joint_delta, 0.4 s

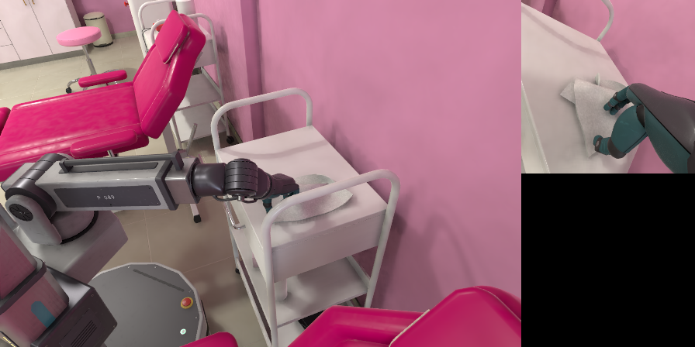R joints 75 97 33 36 -73 -65, 312 -523 789, 9 -10 -99, 96 -25 11, 50, tips 15 15 122, 23 80 123, 6 80 123, -9 32 79, -18 32 70. Torso joints 412. Camera -300 -795 1453, 68 36 -63, 42 -90 -7

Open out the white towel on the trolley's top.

R500489499502509493501t500500500i500500500r500500499l501501501
